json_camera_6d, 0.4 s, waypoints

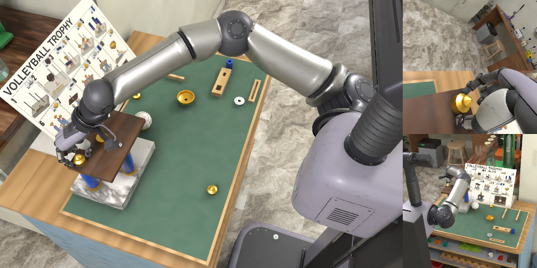R -288 57 797, 0 57 82, -96 23 -15, 16, tips 5 20 104, 19 60 105, 6 38 58, -9 35 52. Base. Camera 866, -1 -56 -83
{"arm": {"position": [-0.288, 0.057, 0.797], "rotation": [0.277, 0.791, -0.545, -0.961, 0.231, -0.154], "gripper": 0.016, "thumb": [0.005, 0.020, 0.104], "index": [0.019, 0.060, 0.105], "middle": [0.006, 0.038, 0.058], "ring": [-0.009, 0.035, 0.052]}, "base": [0.000, 0.000, 0.000]}

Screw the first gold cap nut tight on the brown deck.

{"arm": {"position": [-0.288, 0.057, 0.797], "rotation": [0.277, 0.791, -0.545, -0.961, 0.231, -0.154], "gripper": 0.000, "thumb": [0.005, 0.037, 0.103], "index": [0.021, 0.043, 0.102], "middle": [0.006, 0.038, 0.057], "ring": [-0.009, 0.035, 0.053]}, "base": [0.000, 0.000, 0.000]}
